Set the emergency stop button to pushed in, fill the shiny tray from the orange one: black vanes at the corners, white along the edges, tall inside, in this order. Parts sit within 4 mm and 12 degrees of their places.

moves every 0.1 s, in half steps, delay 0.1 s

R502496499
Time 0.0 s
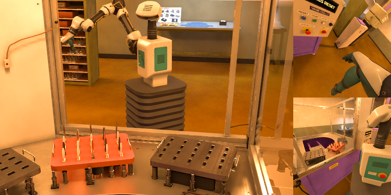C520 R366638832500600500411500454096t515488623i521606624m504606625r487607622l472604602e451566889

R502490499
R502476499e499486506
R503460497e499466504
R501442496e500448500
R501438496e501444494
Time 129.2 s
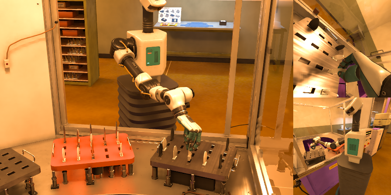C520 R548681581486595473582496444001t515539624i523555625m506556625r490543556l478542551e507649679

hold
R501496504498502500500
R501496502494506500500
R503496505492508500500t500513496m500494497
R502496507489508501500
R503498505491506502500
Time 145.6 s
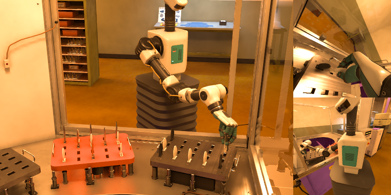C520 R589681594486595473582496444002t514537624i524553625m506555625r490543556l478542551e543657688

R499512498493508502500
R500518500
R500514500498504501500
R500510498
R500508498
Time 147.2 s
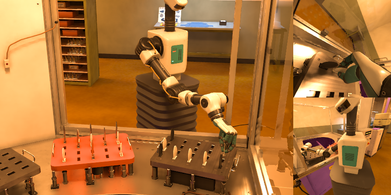C520 R588690592484594471580495440002t515537624i524554625m506555625r490543556l478542551e542659690

hold
hold
hold
R500498502
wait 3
R500496500t501507498i499495498m500498499
Rt501500500i500499500m500499500
R502494500t500498500i500502500m500502500
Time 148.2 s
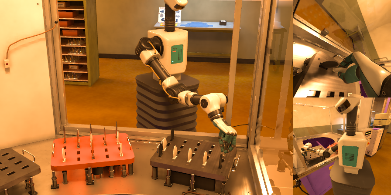C520 R588690592484594471580495440002t515537624i524554625m506555625r490543556l478542551e542659690

R502490500t500496500i500504500m500504500
R502472500t500490500i501512500m500512500r500499502l500499501
R501450502t500489500i500512500m500511500r500499504l501498505
R497416503t500494500l500499504
R486396505500498500500r500499506l501498504
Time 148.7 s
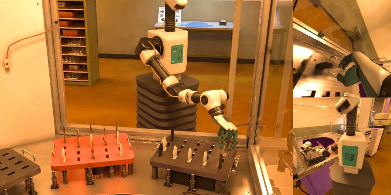C520 R588685592484594471580495440024t515526624i524565625m506566625r490542559l478540553e543657689

R451408504500494500500l501499504
R414442505502488500500r500499505l501499504
R386474504501486502500r500499503l500501503
R375488504501484502500r500500502l500500502
R375498504503484503500r500500501
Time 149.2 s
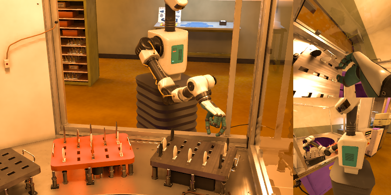C520 R571669592486594469584495446026t515526624i524568625m506567625r490540565l479539559e535658684

R375498504504482501500
R377498504504482501500
R375498504502484500500
R375498504502484500500
R375496504502484500500
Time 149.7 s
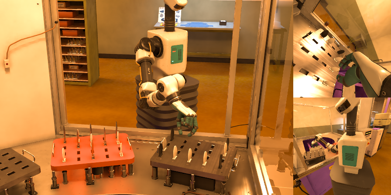C520 R541669592489595469591497459026t515526624i524568625m506567625r490540566l479539560e506664679

R375496506502482500500
R375496506504484501500
R377496504502484500500
R375496504502484500500
R375496504502484500500
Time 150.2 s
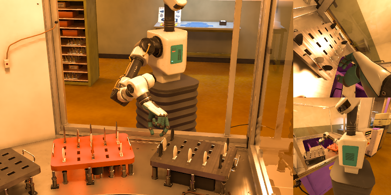C520 R510669592493595469596498472026t515526624i524568625m506567625r490540566l479539560e470657680

R377494504502484500500
R377496504502484500500
R382496503502484500500
R404496503502486500500
R433496504502490500500
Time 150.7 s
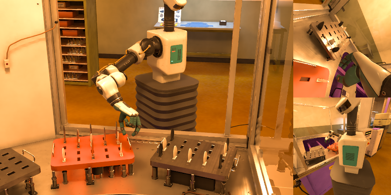C520 R480669592496595470599499485026t515526624i524568625m506567625r490540566l479539560e447639685

R466496504
hold
hold
R503498503500500502500
hold
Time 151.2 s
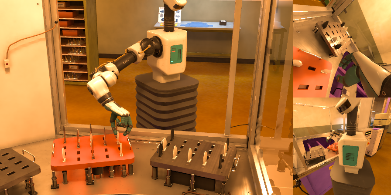C520 R473669593497596471599500489026t515526624i524568625m506567625r490540566l479539560e444634685

hold
R501518502t500504500i500495500m500495500
R501542502
R501576502i500495500m500495500
R503594503t500503500i500495500m500495500
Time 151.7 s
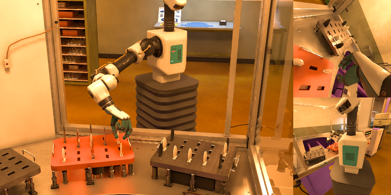C520 R474675592497595471599500489019t515530624i524563625m506563625r490540566l479539560e445636685

R503586503t500503500i500495500m500495500
R503556503t500503500i500495500m500495500
R501524504t500504500i500494500m500495500
Rt500504500i500495500m500495500
Rt500504500i500494500m500495500
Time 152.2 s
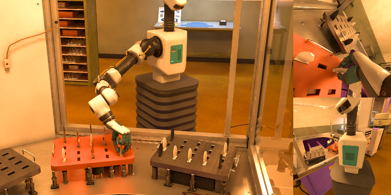C520 R474691592497596471599500489007t515534624i524556626m506556625r490540566l479539560e448644686

Rt500504501i500495500m500499500
Rt501504499i499497499m500498499
Rt501510497i498496498m500495497r500500497l501501498
Rt502514494i498494496m500493496
Rr500500497l501500497
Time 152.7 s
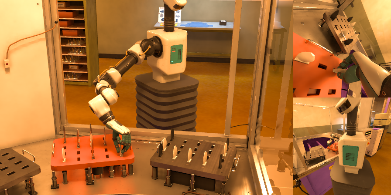C520 R474690593496596471599500489003t515536625i523553626m506554626r490540565l479539559e448644686

Rt501514495i498491497m499491497r500500497l501500497
Rm499492497r500500497
R501490502r500500497l500500498
R501482502r500500497l500500498
R500464502
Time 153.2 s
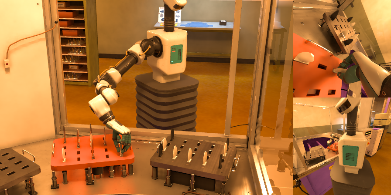C520 R474690592497596471599500489002t515536624i523553626m506553626r490540560l479539555e448644686

R501446504r500501497l500501498
R501414504
R505392503
R520378501500502500500r500501499l500501499
R541390500500504500500
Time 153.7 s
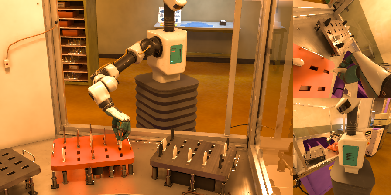C520 R474672592496595470599500489002t515536624i523553626m506553626r490541557l479540552e445637685

R575420496500510498500
R603454491500514498500r499501499l500501499
R623480488499516498500
R627492489498516500500
R627496489498516500500
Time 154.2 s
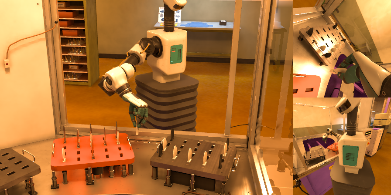C520 R495658590495595471598499479002t515536624i523553626m506553626r490542556l478542551e456642679

R626496490498516500500
R624496490498516500500
R626496490498516500500
R624494490498516500500
R624496490498516500500
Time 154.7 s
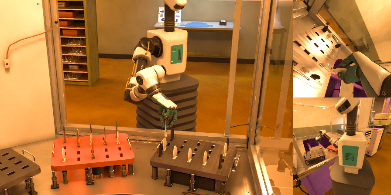C520 R526658587492595471594498466002t515536624i523553626m506553626r490542556l478542551e487653672

R624496490498516500500
R622496491498516500500
R624494492499516498500
R622496490498516500500
R622498490498516500500
